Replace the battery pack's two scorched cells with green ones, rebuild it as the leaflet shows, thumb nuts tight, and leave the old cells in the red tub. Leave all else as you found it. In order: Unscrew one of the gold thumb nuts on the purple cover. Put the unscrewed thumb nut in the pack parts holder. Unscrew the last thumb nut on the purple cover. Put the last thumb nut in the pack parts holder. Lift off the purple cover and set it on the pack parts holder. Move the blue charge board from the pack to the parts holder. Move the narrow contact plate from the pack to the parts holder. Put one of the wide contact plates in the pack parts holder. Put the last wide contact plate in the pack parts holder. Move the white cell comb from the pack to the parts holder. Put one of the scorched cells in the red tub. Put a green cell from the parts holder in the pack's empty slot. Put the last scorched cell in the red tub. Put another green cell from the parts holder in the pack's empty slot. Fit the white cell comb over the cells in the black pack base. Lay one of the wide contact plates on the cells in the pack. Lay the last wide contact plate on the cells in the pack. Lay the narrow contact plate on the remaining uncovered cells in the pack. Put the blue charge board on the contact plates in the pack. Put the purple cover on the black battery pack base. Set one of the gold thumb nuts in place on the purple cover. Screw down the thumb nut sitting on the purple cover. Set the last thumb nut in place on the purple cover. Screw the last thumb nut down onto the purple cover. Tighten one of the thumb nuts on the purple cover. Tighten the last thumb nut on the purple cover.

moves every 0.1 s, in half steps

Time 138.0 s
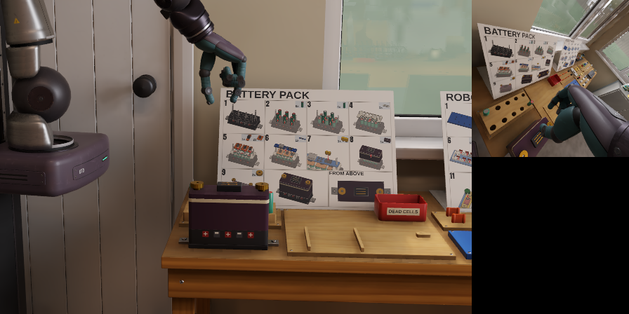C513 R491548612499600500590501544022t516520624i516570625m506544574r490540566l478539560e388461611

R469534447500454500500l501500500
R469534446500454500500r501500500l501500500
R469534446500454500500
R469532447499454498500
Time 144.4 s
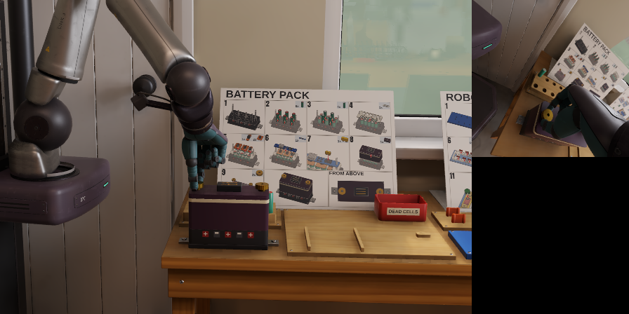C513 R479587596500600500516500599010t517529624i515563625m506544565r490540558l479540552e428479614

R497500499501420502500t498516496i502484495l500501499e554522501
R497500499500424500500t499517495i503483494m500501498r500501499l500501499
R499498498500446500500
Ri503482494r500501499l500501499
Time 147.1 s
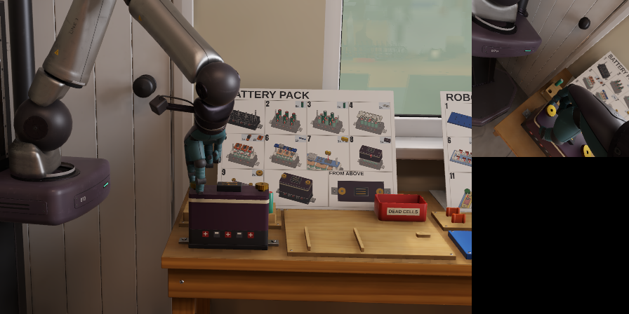C513 R478587591500600500474500597032t515516624i515581626m506544574r491540566l479539560e437483613

R484500442
R498500449i501494500
R520500473i500492499
R535500502e525514503
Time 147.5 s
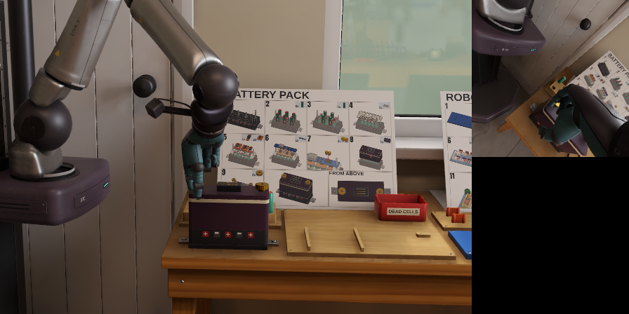C513 R479587584500600500474500597029t515516624i515576625m506544574r491540566l479539560e440485610

R538500528i499500500e518510514
R534498545
R521500554i499508501
R502500551i499514501
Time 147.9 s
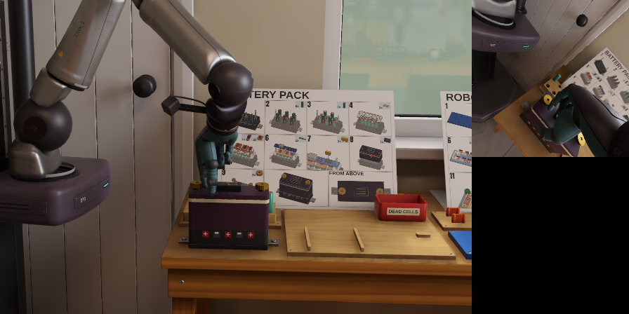C513 R484587588500600500475500597024t515516624i516566624m506544574r491540566l479539560e442486612

R478502532i499518502
R461500504i499516501
R458500473i500504500
R463500454i500496500
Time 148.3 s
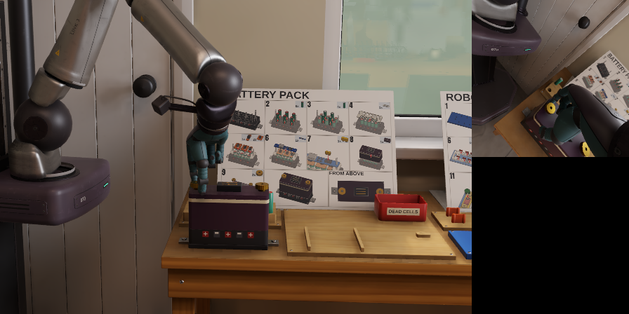C513 R479587590500600500474500597034t515516624i515585625m506544574r491540566l479539560e438484613

R479500450i501494500
R496500455i501490500
R518500474i500488500
R533498498i499490499
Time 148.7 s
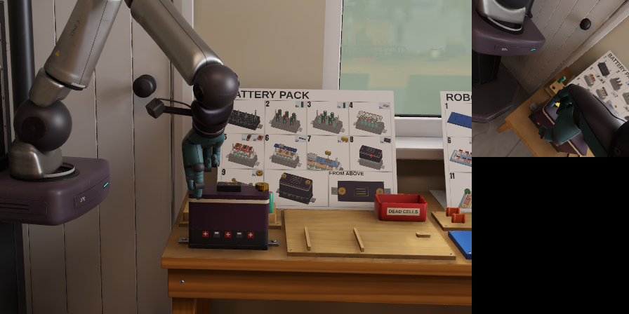C513 R479587584500600500474500597029t515516624i515576625m506544574r491540566l479539560e440485610

R536500527i500498500e518508513
R534498545i499502500e510504520
R521500554i499507501
R504500550i498514501
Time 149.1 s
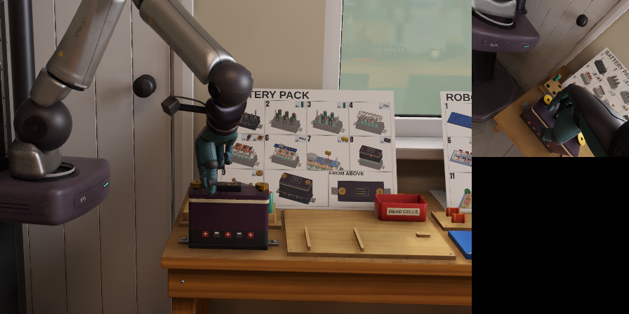C513 R485587589500600500475500597023t515516624i516565624m506544574r491540566l479539560e442486612

R480502531i498518502
R462502506i499518501
R458500475i500507500
R462498457i501498500
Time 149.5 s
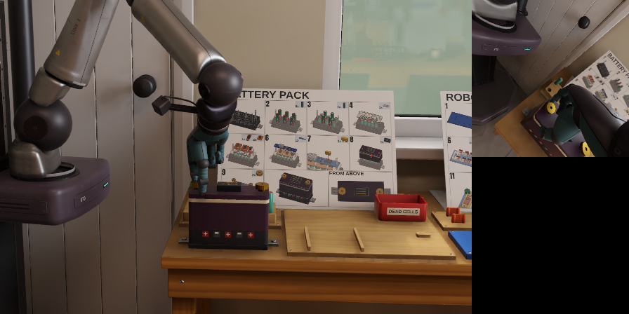C513 R479587590500600500474500597034t515516624i514586625m506544574r491540566l479539560e439484613

R477498451i501494500
R496500455i501490500
R517500472i500488500
R533500496i500489500
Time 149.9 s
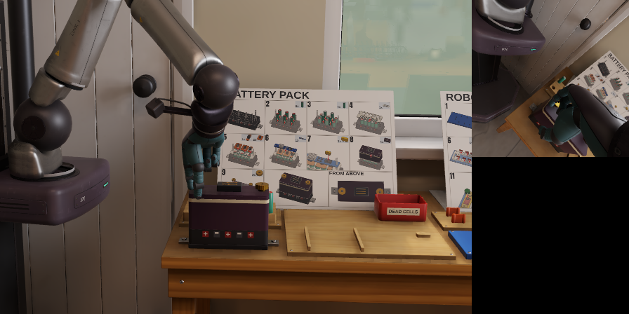C513 R478587584500600500474500597030t515516624i516578625m506544574r491540566l479539560e440485610

R538500526i500496500
R535498547i499501500e508504521
R521500554i498506500
R502500551i498513501
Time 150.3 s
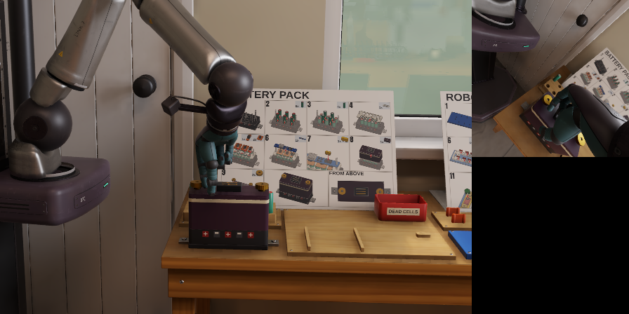C513 R485587590500600500474500597023t515516624i516564623m506544574r491540566l479539560e442486612

R477502530i498518502
R464500507i499517502
R470500494
Ri501499500
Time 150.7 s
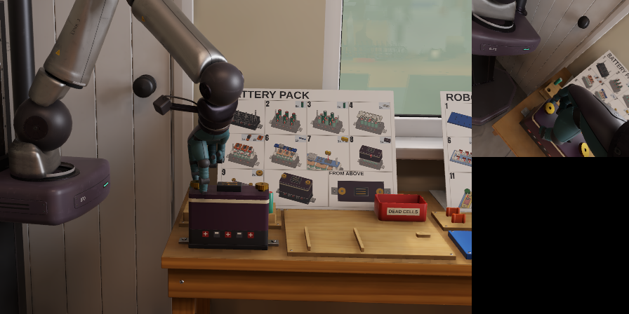C513 R480587592500600500475500597033t515516624i514583626m506544574r491540566l479539560e438484613

Ri501495500
hold
Ri500496500
R496498495i500496499
R485498478i500495499
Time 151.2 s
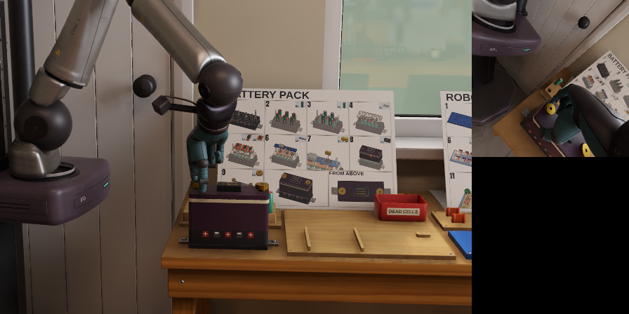C513 R480587592500600500474500597032t515516624i515581625m506544574r491540566l479539560e438484613

R474498459
R478500448i501493500
R494500451i501490500
R520500473i500489500
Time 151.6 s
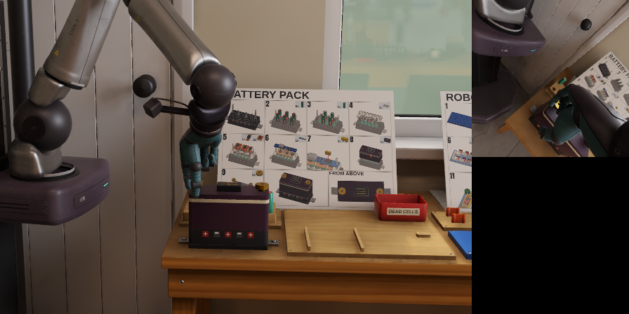C513 R477587584500600500475500597029t515516624i515576625m506544574r491540566l479539560e439484610

R534498500i500496500
R538498528i500502500
R534498545i500505500e510504520
R520500552i499509501
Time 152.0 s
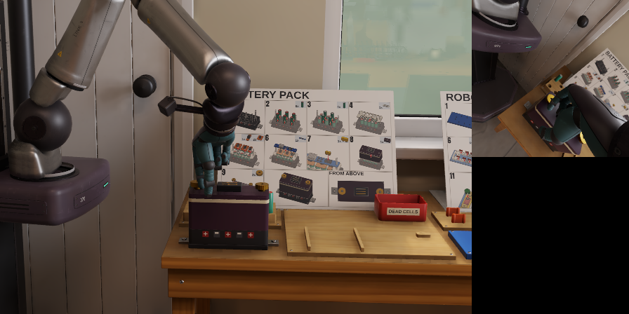C513 R484586587500600500475500597023t515516624i517565623m506544574r491540566l479539560e442486611

R502502551i498516502
R478504532i498520502
R460502507i499518501
R453498477i500504500
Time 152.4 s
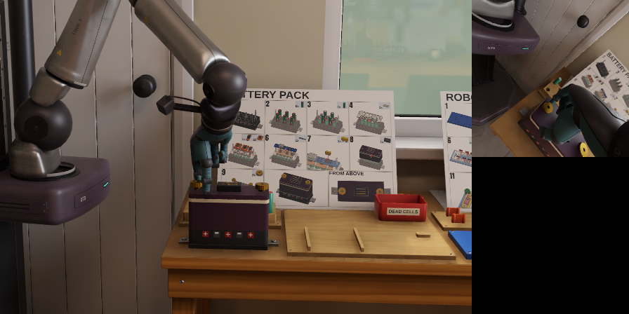C513 R481587592500600500474500597033t515516624i515585626m506544574r491540566l479539560e439484613

R453498466i500496500
R466500494i501493500
R487500528
R523500543i500497500
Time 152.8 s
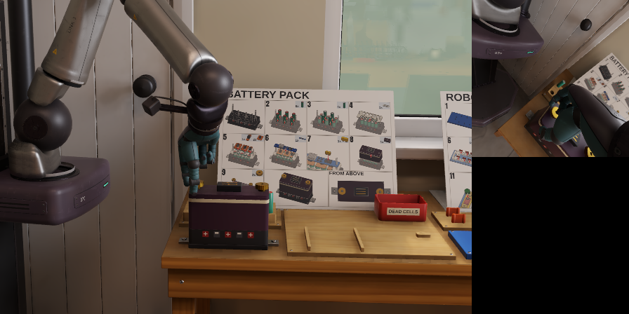C513 R476587592500600500475500597030t515516624i515578626m506544574r491540566l479539560e436482613

R551498528
R555500494
R537500467e540522493
R498498471
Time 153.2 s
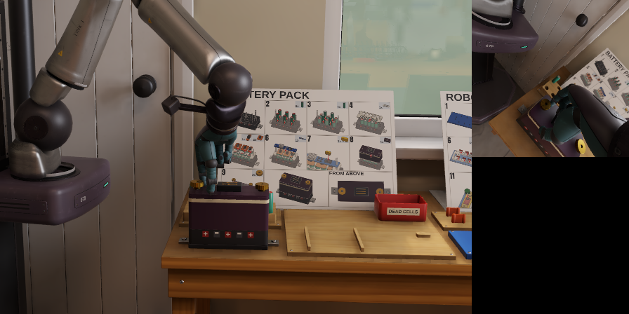C513 R484587592500600500474500597030t515516624i515578626m506544574r491540566l479539560e441485613

R466498485
R448498486
R444498481
R461498500i503492500
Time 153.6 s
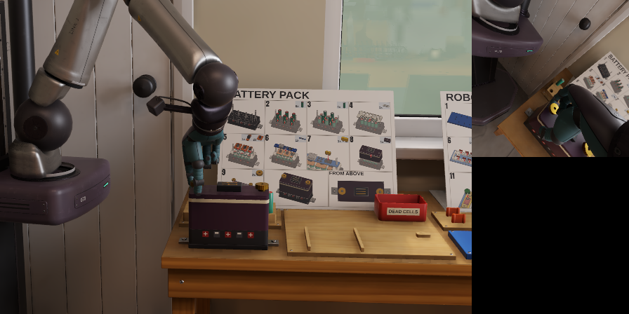C513 R477587589500600500475500597033t515516624i514582626m506544574r491540566l479539560e438484612

R485500529i503490499
R523500543i501496499
R549500528i500501500
R554500495
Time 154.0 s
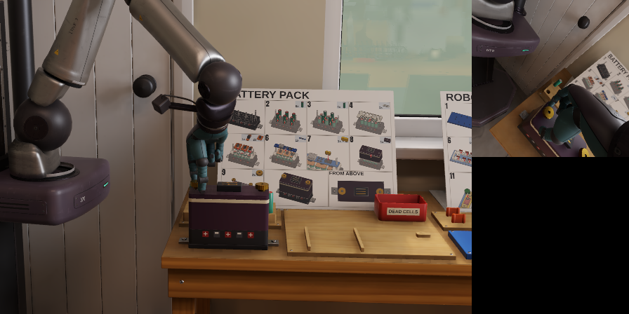C513 R481587594500600500474500597029t515516624i516576625m506544574r491540566l479539560e437483613

R535500468i499502500e540520493
R499498468i499501500
R468498484
R448498486
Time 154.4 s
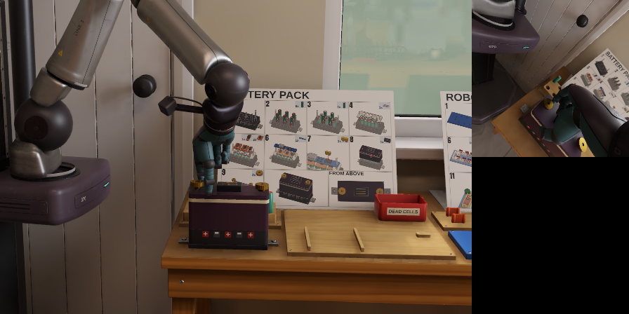C513 R482587591500600500475500597033t515516624i513583625m506544574r491540566l479539560e440485613

R444498481
R460500500i503492500
R485500529i503490500
R523500543i501496500
